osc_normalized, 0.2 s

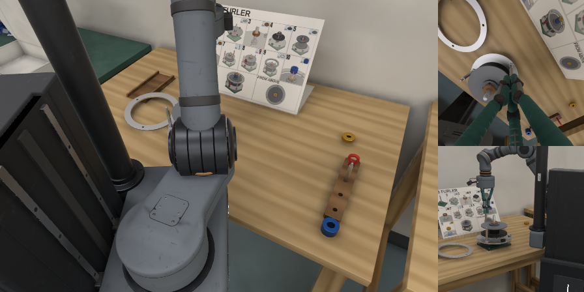R 112 530 173, 0 0 -100, 45 89 0, 4. Base. Camera 174 -219 631, -5 71 -70, 100 1 -6

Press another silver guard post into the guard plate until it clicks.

[-0.012, 0.015, -0.035, -0.002, -0.003, -0.010, 1.00, 0.000, 0.000, 0.000]
